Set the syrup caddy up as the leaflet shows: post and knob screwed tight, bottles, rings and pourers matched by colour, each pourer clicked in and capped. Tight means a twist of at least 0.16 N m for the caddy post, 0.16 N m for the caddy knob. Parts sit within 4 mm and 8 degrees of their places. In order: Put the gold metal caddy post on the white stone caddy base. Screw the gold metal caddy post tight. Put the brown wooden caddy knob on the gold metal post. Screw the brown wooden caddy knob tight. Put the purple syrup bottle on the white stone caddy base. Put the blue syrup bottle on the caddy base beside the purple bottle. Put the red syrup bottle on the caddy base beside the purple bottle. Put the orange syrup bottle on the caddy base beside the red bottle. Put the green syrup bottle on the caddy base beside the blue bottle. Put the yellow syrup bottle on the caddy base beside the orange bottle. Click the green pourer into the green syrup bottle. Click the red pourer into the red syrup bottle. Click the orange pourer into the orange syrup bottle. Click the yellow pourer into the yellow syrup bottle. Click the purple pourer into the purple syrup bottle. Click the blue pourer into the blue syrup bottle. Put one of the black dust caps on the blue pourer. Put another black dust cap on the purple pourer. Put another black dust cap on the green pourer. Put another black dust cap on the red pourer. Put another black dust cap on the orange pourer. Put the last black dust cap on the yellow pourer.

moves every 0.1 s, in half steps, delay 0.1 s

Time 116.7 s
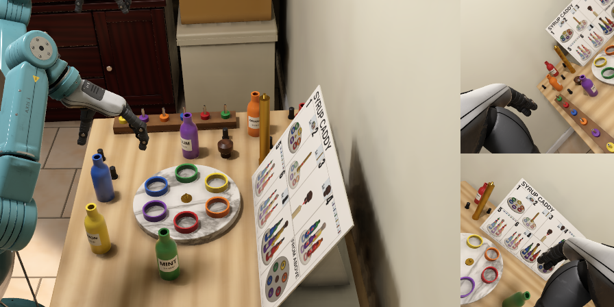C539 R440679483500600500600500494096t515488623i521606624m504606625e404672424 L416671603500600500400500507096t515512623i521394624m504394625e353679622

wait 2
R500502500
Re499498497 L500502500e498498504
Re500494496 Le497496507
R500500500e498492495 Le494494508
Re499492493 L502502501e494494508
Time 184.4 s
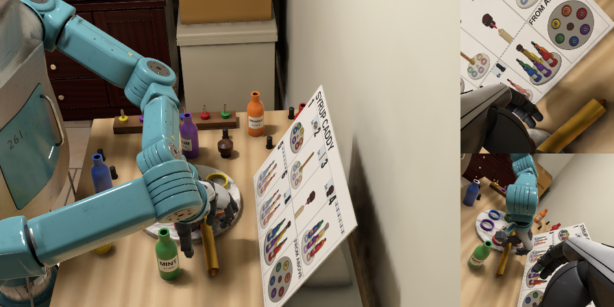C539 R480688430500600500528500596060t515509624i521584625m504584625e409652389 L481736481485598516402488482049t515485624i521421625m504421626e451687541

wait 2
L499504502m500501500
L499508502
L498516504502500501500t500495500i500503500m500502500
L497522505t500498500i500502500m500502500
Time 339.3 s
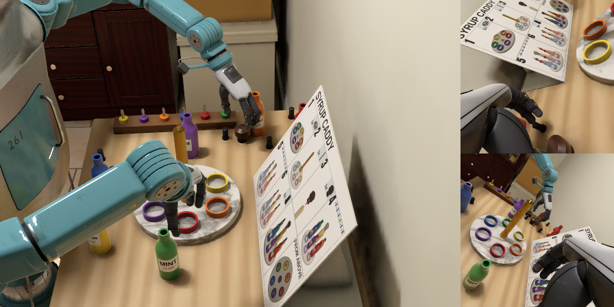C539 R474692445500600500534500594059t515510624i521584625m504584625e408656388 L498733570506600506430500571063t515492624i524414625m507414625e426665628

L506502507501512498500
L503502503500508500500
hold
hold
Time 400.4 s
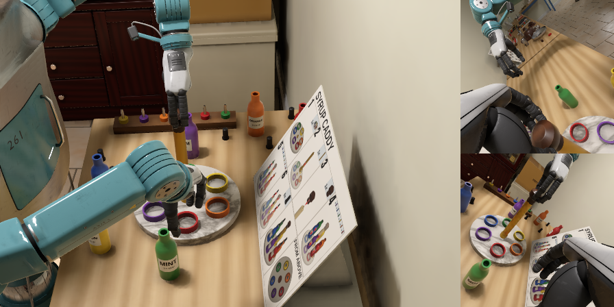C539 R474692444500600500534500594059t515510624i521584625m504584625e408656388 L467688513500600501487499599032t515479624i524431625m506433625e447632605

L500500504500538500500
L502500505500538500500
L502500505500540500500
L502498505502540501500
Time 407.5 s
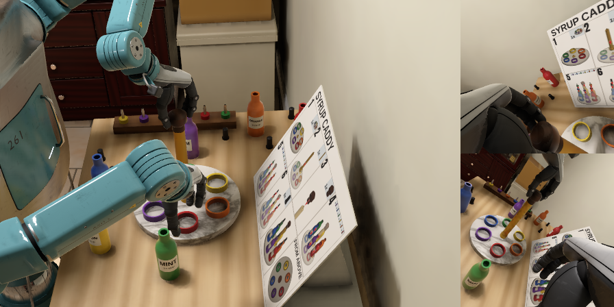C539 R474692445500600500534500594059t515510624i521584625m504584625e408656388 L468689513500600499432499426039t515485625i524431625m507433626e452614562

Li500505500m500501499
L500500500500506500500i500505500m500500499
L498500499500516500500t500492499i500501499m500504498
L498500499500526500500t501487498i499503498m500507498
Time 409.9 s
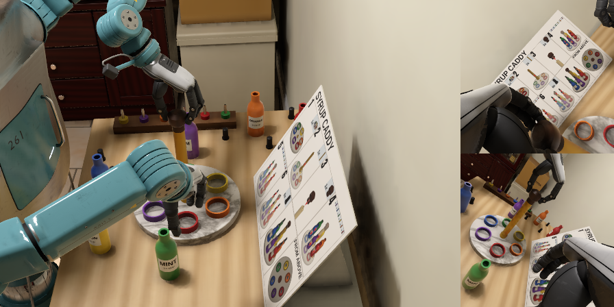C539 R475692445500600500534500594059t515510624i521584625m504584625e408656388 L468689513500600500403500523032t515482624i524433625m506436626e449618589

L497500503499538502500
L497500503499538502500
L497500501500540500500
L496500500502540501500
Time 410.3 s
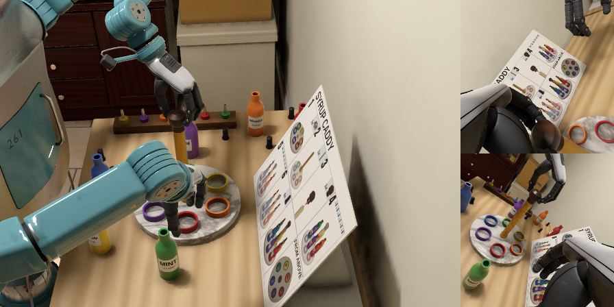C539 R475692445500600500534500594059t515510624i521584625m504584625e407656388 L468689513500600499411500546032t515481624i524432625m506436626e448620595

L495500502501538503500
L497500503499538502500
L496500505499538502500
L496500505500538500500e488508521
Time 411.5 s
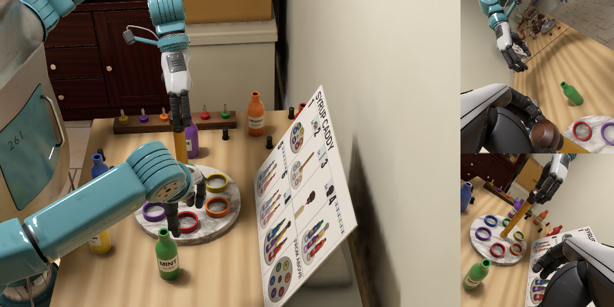C539 R475692444500600500534500594059t515510624i521584625m504584625e408656388 L468689513501600500477500597032t514480624i524431626m506434626e446630606

L497500507501538503500
L498500508502538501500e511514490
L498500508502540501500
L498500508502540501500
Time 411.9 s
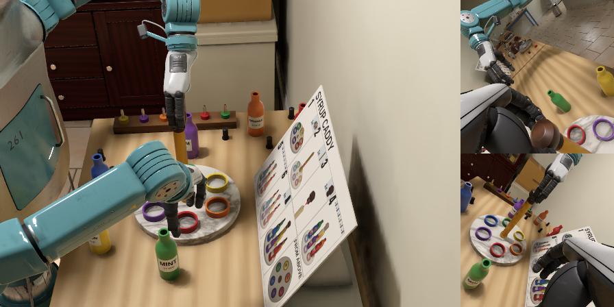C539 R474692444500600500534500594059t515510624i521584625m504584625e408656388 L468689513501600500504500600032t514479624i524431626m506434626e448634605

L498502508503538503500
L500502509503538503500
L500500509502540501500t501489498m500513495
L499500511502540501500
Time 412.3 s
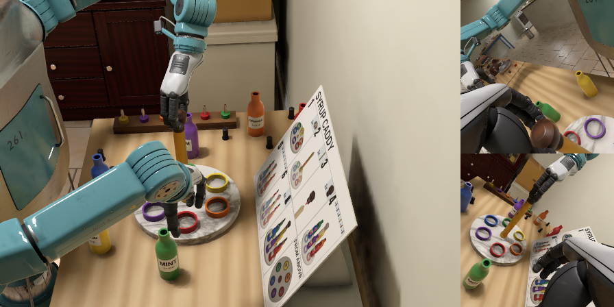C539 R474692444500600500534500594059t515510624i521584625m504584625e408656388 L468689513500600500532500595032t514479624i524431626m506434626e451638601

L500500509502538501500e514502475
L502500510502538501500
L502500510502538501500
L503502508502538501500
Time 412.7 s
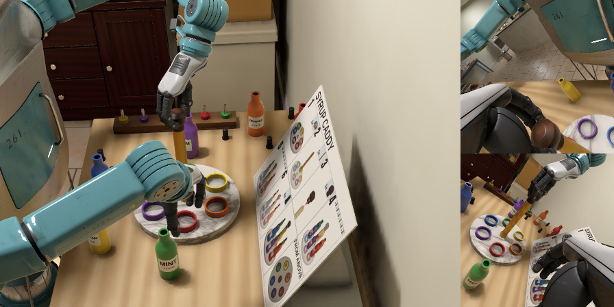C539 R474692444500600500534500594059t515510624i521584625m504584625e407655388 L468689513501600500558500582032t515479624i524431626m507434626e454639596

L505502509502540501500
L505502509502540501500
L505502509502538501500
L505502509502538501500e511496466
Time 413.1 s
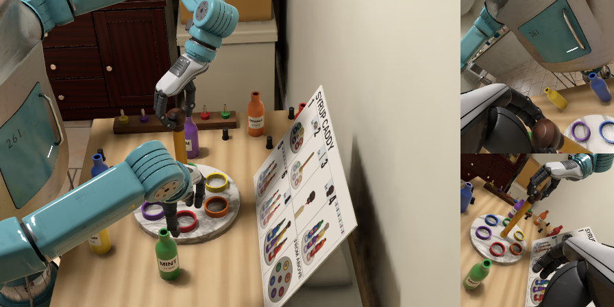C539 R474692444500600500534500594059t515510624i521584625m504584625e407655388 L467689513500600500578500562032t515479624i524431626m507434626e457641589

L505500509503536499500
L507502510503528499500i498514496m499511496
L507502508503520499500
hold
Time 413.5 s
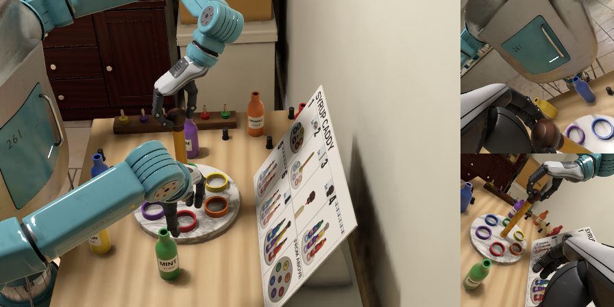C539 R474692444500600500534500594059t515510624i521584625m504584625e407656388 L467689513501600500590500543032t515479624i524431626m507434626e459641583

Lm500513495
L509502509502500501500
hold
L507502508t501490498m499512496
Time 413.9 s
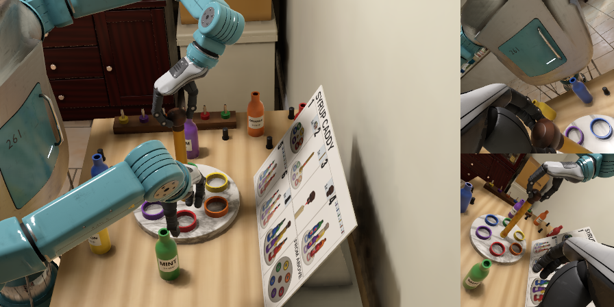C539 R474692444500600500534500594059t515510624i521584625m504584625e407656388 L467689513500600500592500540032t515479624i524430626m507434626e460641582

hold
Lt500494499i499507498m500506498
Lt500499500i500501500m501501500
Lt500501500i500499500m501499500
Lt500502500i500499500m500499500
Lt500503500i500500499m500500499
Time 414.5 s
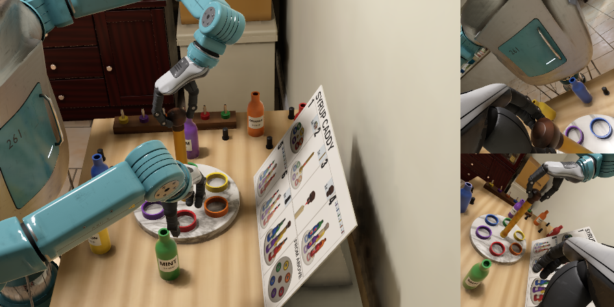C539 R474692445500600500534500594059t515510624i521584625m504584625e408656388 L468689514501600500592500540036t515479624i524427626m507431627e460641582

Lt500504500i500500499m500500499
Lt500508500i499494499m500491498
Lt500512500i499488499m500483498
Li499486499m500481497
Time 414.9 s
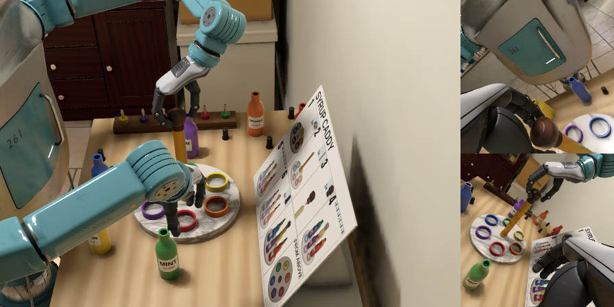C539 R474692445500600500534500594059t515510624i521584625m504584625e408656388 L468689514501600500592499540047t515485624i524422625m507425626e460641582

Lt501505500i500493500m500491499
Lt501500500i501499500m500500501
hold
L502500501
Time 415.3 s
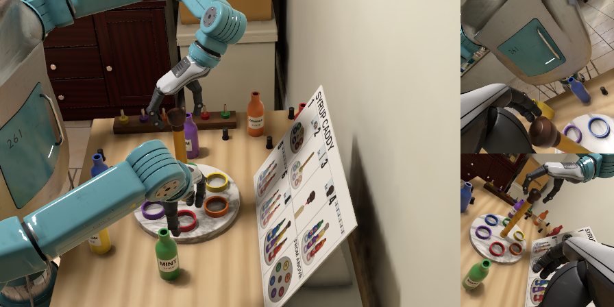C539 R474692445500600500534500594059t515510624i521584625m504584625e407656388 L468689514501600500592499540065t515493624i523413625m507412625e460641582

L505500504i500501500
L505500504500490500500
L503498503500472500500
L500498500500448500500
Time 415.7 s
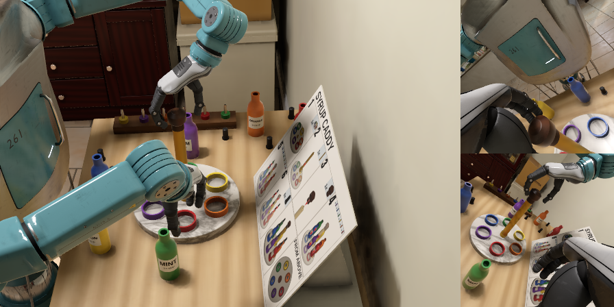C539 R474692445500600500534500594059t515510624i521584625m504584625e407656388 L469689515500600501591499542062t515491624i524414625m507414626e460642583

L500500500500424500500e475486563
L501500503500410500500
L501498503500404500500
L500500500500404500500e459476565
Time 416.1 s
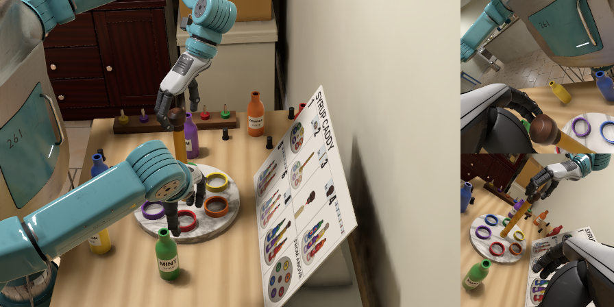C539 R474692445500600500534500594059t515510624i521584625m504584625e407656388 L469689515500600501559499581062t515491624i524414625m507414626e455639595

L498500499498404499500
L498498499498406499500e462452535
L498498499497414501500e468440516
L500498500497420501500
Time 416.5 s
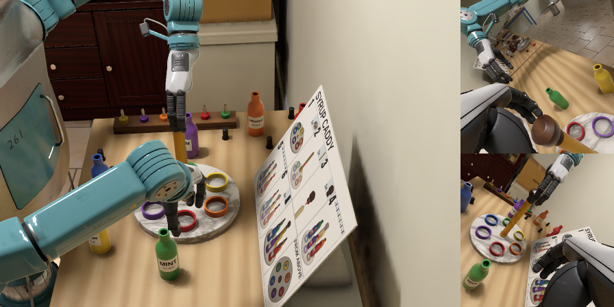C539 R474692445500600500534500594059t515510624i521584625m504584625e408656388 L468689515500600502493498600062t515491624i524414625m507414626e447632605

L500500500499422502500e488464492
L500500500500422500500e500482485
L502500501500418500500
L503498499500410500500
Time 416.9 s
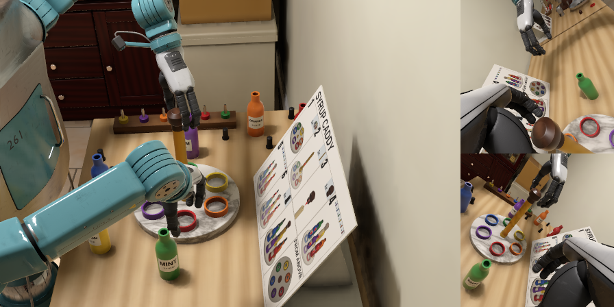C539 R474692445500600500534500594059t515510624i521584625m504584625e408656388 L468690515499600501440499580062t515491624i524414625m507414626e444624604

L501498498500404500500
L501500498498402499500e523460412
L501502498500402500500
L500502500502402501500
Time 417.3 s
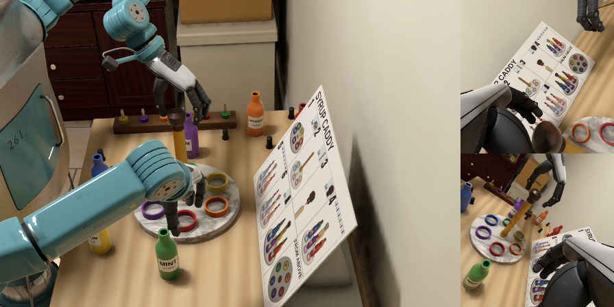C539 R474692445500600500534500594059t515510624i521584625m504584625e408656388 L468689514499600499403499525062t515491624i524414625m507414626e448617591

L498500499502402501500e512478398
L498500499500402500500
L498500499503412499500
L500500500502432501500
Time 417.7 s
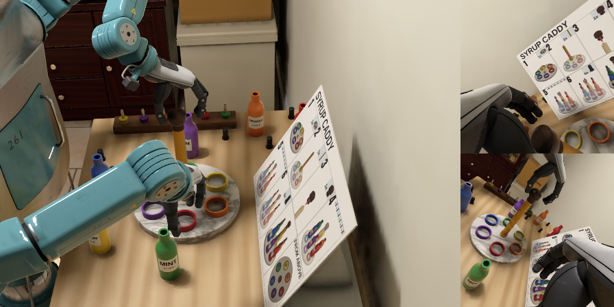C539 R474692445500600500534500594059t515510624i521584625m504584625e408656388 L469689514500600498411499455062t515491624i524414625m507414626e451613571

L500500500500454500500t500494500i500506500m500505499
L499500502500478500500
Lm500505500
Lt500497500m500501500
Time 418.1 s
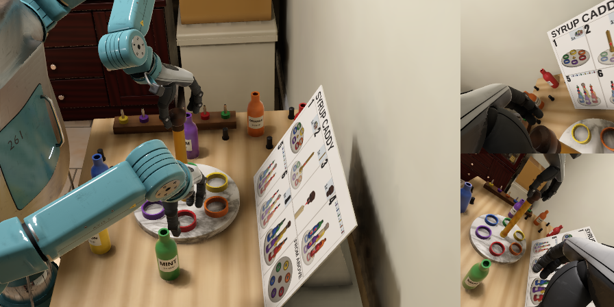C539 R474692445500600500534500594059t515510624i521584625m504584625e408656388 L469689514500600499433499426053t516487624i524419625m507418625e452614563

Lt500499500i500502500m500501500
Lt500496500i500505500m500505500
Lt500501500
Li500505500m500505500
Li500504500m500505500
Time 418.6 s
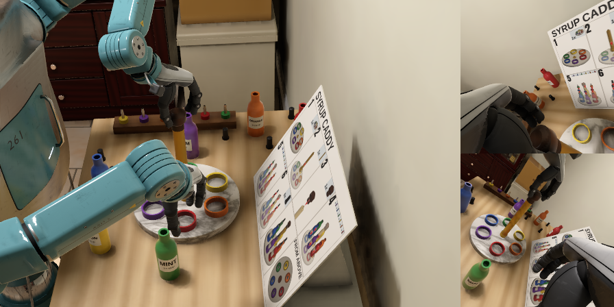C539 R474692445500600500534500594059t515510624i521584625m504584625e408656388 L469689514500600499432499426047t516485624i524424625m507423625e452614563

Li500504500m500505500
Li500504500m500505500
Li500504500m500505500
Li500504500m500505500
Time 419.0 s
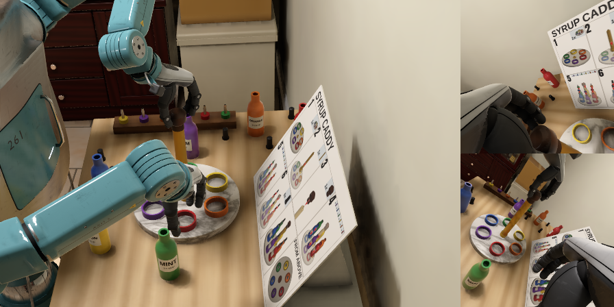C539 R474692445500600500534500594059t515510624i521584625m504584625e408656388 L469689514500600499432499426042t516487624i524429625m507430625e452614563

Li500504500m500505500
Li500504500m500505500
Li500504500m500505500
Li500504500m499500500
L500500500500506500500i500504500
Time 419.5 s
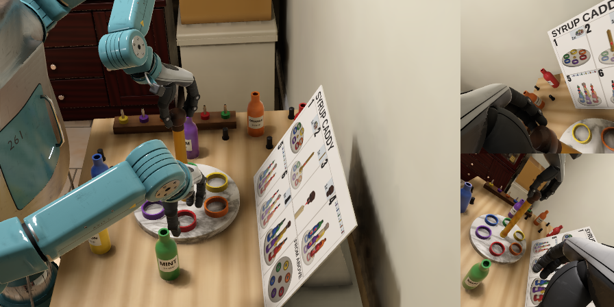C539 R474692445500600500534500594059t515510624i521584625m504584625e408656388 L469689514500600499432499426037t516487624i524435625m507435626e452614563

L498500499500514500500i500504500
L498500499500512500500i500504500
Lt500495500i499500500m501501499
Lt500490500i499502499m501503499
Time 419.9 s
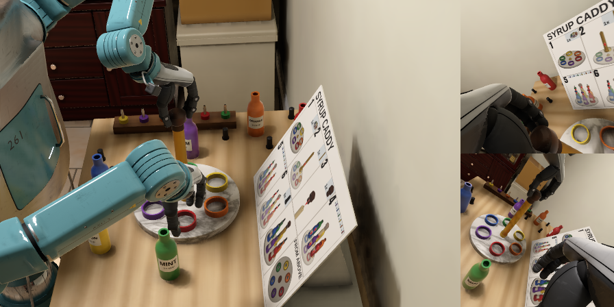C539 R474692445500600500534500594059t515510624i521584625m504584625e408656388 L469689514500600499428499431036t516487624i524438625m506434625e452614564

Lt500490499m500504499
Lt500490499i499505499m500505499
L502500501500508500500t500489498i499506498m499506498
L502500501500522500500e496492514
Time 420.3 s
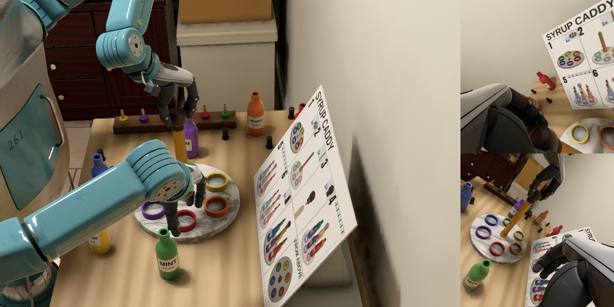C539 R474692445500600500534500594059t515510624i521584625m504584625e408656388 L469689514500600499427499432033t516484624i524437625m506435625e452614564

L500500500500532500500m500505498
L500500500500536500500
L499500502500538500500
L501500503500538500500t499487498m500505498
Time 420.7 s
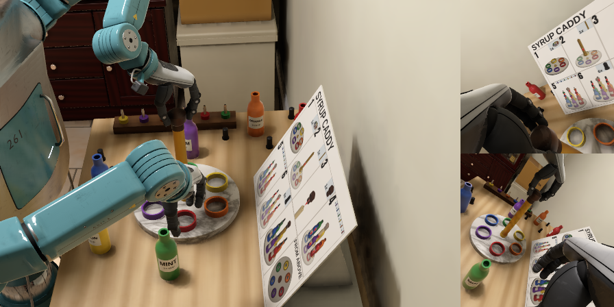C539 R474692445500600500534500594059t515510624i521584625m504584625e408656388 L468689513500600499413499450033t516485624i524438625m506436625e451613568

L501500503500538500500t499485498i499506498m500506498
L501500503500538500500t498483498i499507498
L500500504500538500500
L500502504500538500500e492504541
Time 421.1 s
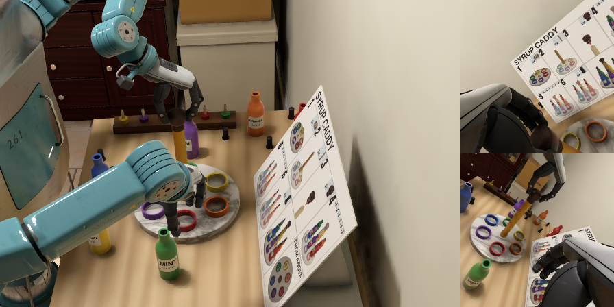C539 R474692445500600500534500594059t515510624i521584625m504584625e407656388 L468689513500600499403499477033t517485624i524438625m507436625e451614575

L502502505500538500500
L502500505500538500500
L501500507500538500500
L501500507500538500500
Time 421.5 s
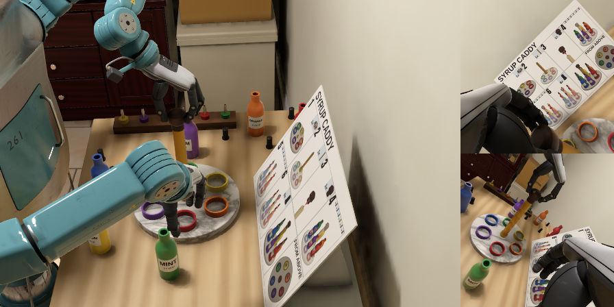C539 R474692444500600500534500594059t515510624i521584625m504584625e408656388 L468689513499600499400499504033t518484625i524438625m507436625e450615583

L503502508502538501500
L503502508502538501500t495484497m499507497e490512541
L505500509500538500500
L505500509500538500500
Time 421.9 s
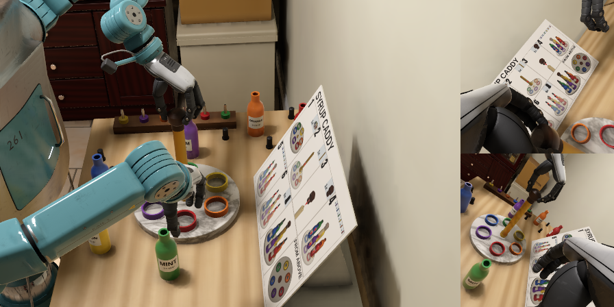C539 R474692444500600500534499594059t515510624i521584625m504584625e408656388 L468689513499600499405499532032t519484625i524437625m506436625e448618591

L505502509501538498500
L505502509501538498500t493485497
L505502509500536500500
L507502510500536500500e487512527
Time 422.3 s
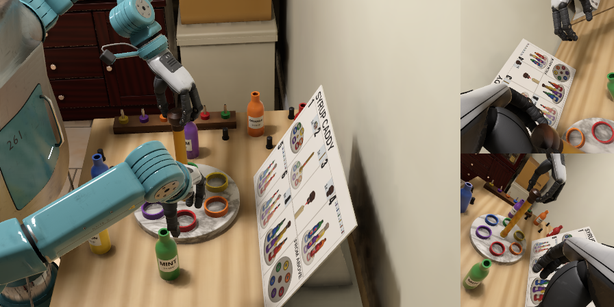C539 R474692444500600500534500594059t515510624i521584625m504584625e408656388 L467689513500600499418500557032t519483624i524437625m506436625e447622599

L507502510502538501500
L507502510502538501500
L507504510502538501500t492485497
L507504508500538500500
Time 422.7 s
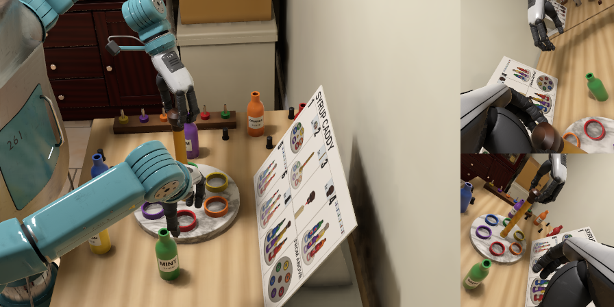C539 R474692445500600500534500594059t515510624i521584625m504584625e408656388 L467689514499600500437499578033t516483624i525435626m506436625e445624603

L506502505500538500500t497487498i498512497m500506498
L502502505500536500500t501487498
L500502504502534501500t504489498i498513496
L498502504501528503500e502508501
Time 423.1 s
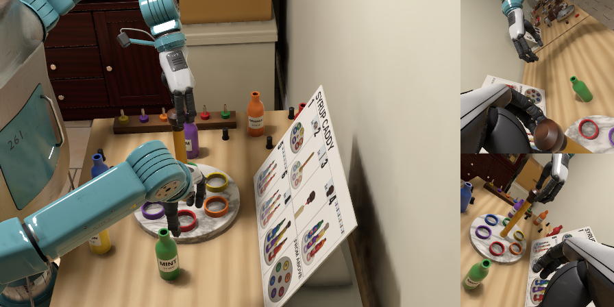C539 R475692445500600500534500594059t515510624i521584625m504584625e408656388 L468689514500600500460500592028t510479623i525433626m506439624e445627606

L498502504499518502500t505491498i498512496m500502499
hold
L497502503
Lt504491499i497514496m500501500
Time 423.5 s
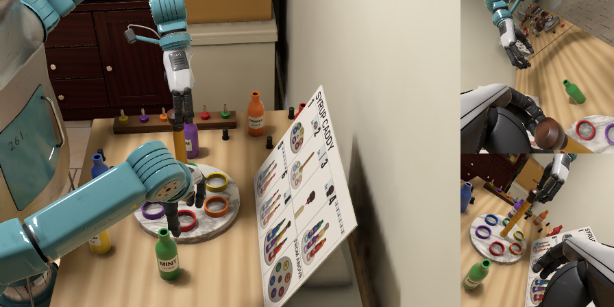C539 R474692445500600500534500594059t515510624i521584625m504584625e408656388 L469689514500600499470501595028t512478623i525433626m506439624e445629606

hold
Lt504493499i498512497
Lt502497500i500505499m500501500
Lt500501500i501500500m500500499
Lt500501500i500499500m500499500
Lt500502500i500498500m500498500
Lt500503500i500498500m500497500
Lt501505500i500495499m500493500
Lt502510501i499487499m500481501
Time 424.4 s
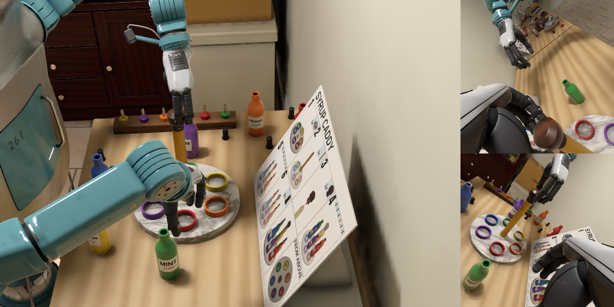C539 R474692445500600500534500594059t515510624i521584625m504584625e408656388 L468689515499600500470500595036t512482623i526428626m506435624e445629606

Lt502514501i498484499m500476501
Lt502510501i499489500m500484501
Lt502504500i499495500
Lt501499500
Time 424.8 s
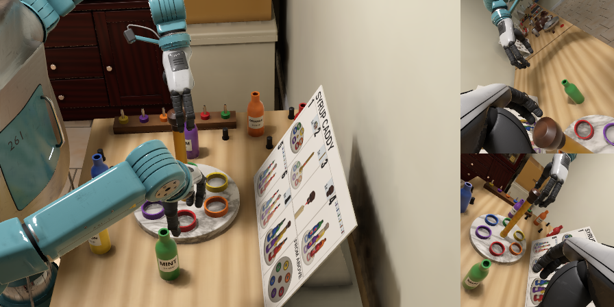C539 R474692445500600500534500594059t515510624i521584625m504584625e408656388 L468689515499600500470500595065t514494625i524414625m506414625e445629606

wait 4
L500502500
L499502502502502501500
hold
L500500500500500500500
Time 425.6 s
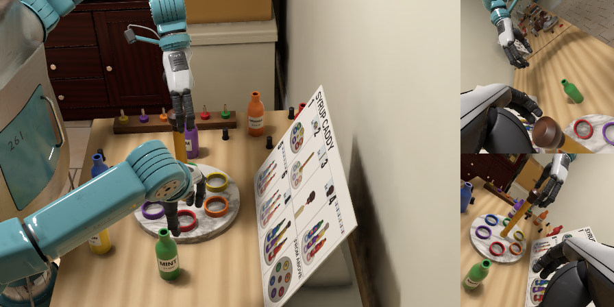C539 R474692445500600500534500594059t515510624i521584625m504584625e408656388 L468690515499600500471499596064t515493625i524413625m506414625e445629606

hold
hold
L492498498t500496500i500505500m500505500
L486498496499498497500
L490498498t500496500i500505500m500505500
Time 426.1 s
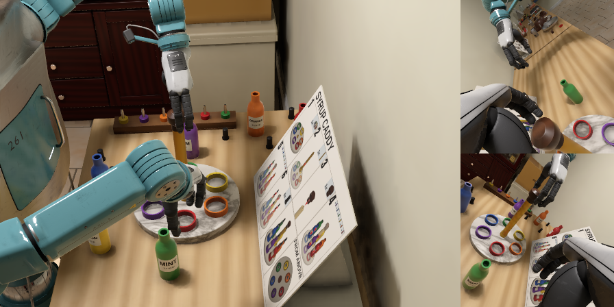C539 R474692445500600500534500594059t515510624i521584625m504584625e408656388 L467689514500600500470500595058t515490625i524417625m506417625e445629606

Lt500496500i500505500m500505500
Lt500496500i500505500m500504500
Lt500496500m500503500
Lt500499500i500501500
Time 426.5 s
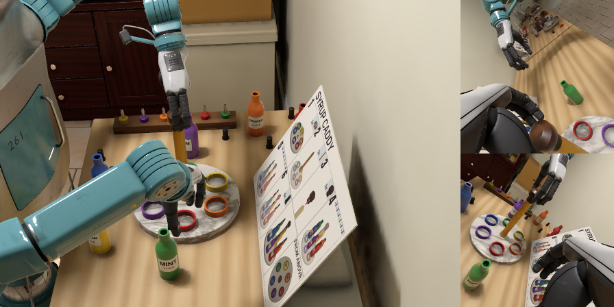C539 R474692445500600500534500594059t515510624i521584625m504584625e408656388 L466689514500600500470500595050t515486625i524422626m506422625e444628607

Lt501492499i500504499m500505499
Lt500499500i500501500m500501500
Lt500493499i500504499m500504499
Lt500499500i500501500m500501500
Lt500496500i500504500m500504500
Lt500502501i500503501m500504501
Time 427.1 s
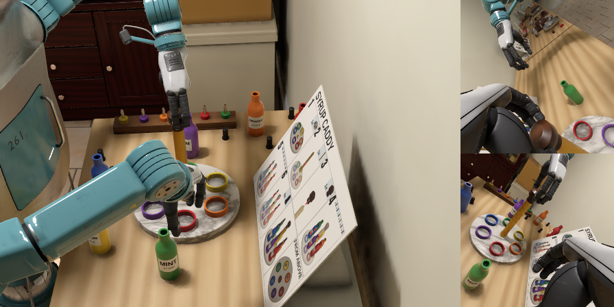C539 R474692445500600500534500594059t515510624i521584625m504584625e408656388 L466689514500600500470500595040t515480624i524426625m506426625e444628607

Lt500502500i500504500
Li500504500m500505500
Li500505500m500505500
Lt500498500i500501500m500501500
Lt501487498i499504499m500505498
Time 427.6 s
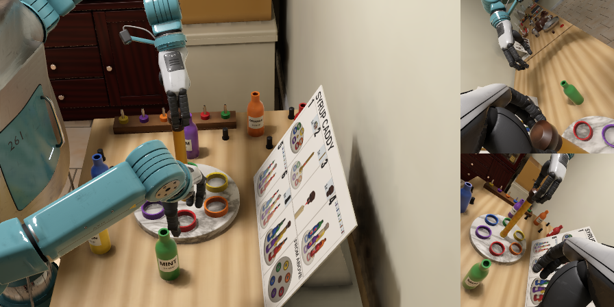C539 R474692445500600500534500594059t515510624i521584625m504584625e408656388 L466689514500600500470500595036t515482624i524430626m506431626e444628606

Lt502478495i499509497m500509496
Lt502474493i498512496m500512495
hold
Lt502475493i498514496m499513495
Li499513497
L500498500500502500500
L500498500500504500500t501482496i499510498m500510497
L500498500500508500500t501483497
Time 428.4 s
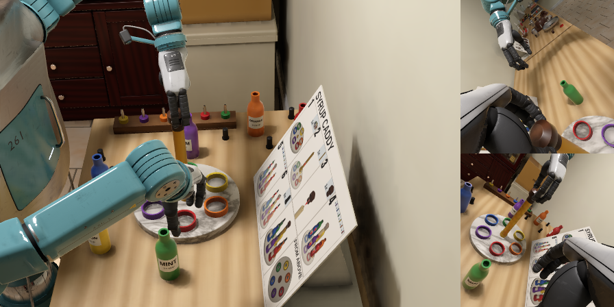C539 R474692445500600500534500594059t515510624i521584625m504584625e408656388 L466689514500600500470500595032t515478624i524431625m506432625e444628606

L499498502500510500500
L499498502500512500500
L500498500500512500500
L500498500500510500500t500480495i498511497m500511496
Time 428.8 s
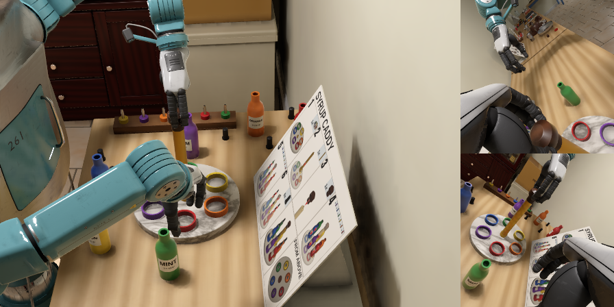C539 R474692445500600500534500594059t515510624i521584625m504584625e408656388 L466689514500600500477500597033t516479624i524431625m506432625e445630607

hold
Lt500482496i499510498m500509497
hold
hold
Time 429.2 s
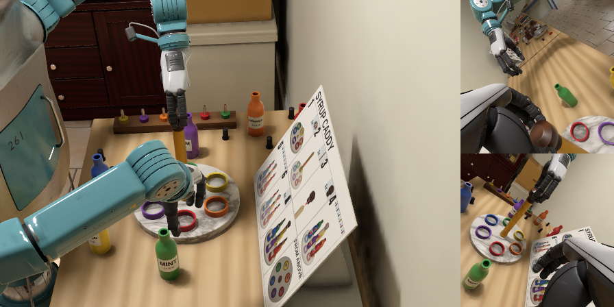C539 R474692445500600500534500594059t515510624i521584625m504584625e408656388 L466689514500600500481500598033t515479624i524431625m506432625e445630606

hold
hold
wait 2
L500498500500506500500
L500498500500510500500
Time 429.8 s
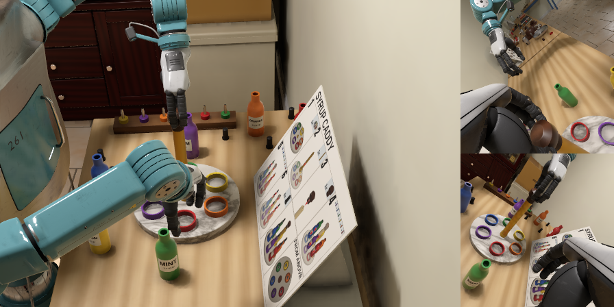C539 R474692445500600500534500594059t515510624i521584625m504584625e408656388 L466689514500600500481500598033t515479624i524431625m506431626e445630607

L500498500500514500500
L499498502500516500500
L497498501500516500500
L500498500500516500500
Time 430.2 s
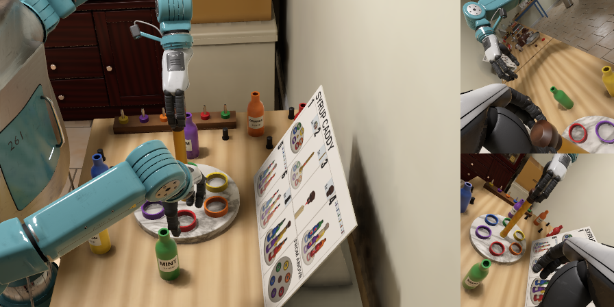C539 R474692445500600500534500594059t515510624i521584625m504584625e408656388 L466689514500600500492500600033t515479624i524431626m506431626e446632606

L499498502500514500500t500481495m500510496e504502495
L499498502500510500500
L499498502500506500500
Lt500479495i498512497m500512496
